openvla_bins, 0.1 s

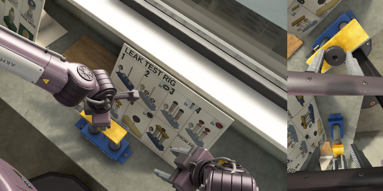R 62 178 707, -53 1 85, -63 67 -40, 64. L -124 73 806, -10 44 89, 9 90 -44, 43. Base. Camera 970, 10 -44 -89

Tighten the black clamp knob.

128 128 128 128 128 128 148 128 128 128 124 144 161 77 128 128 128
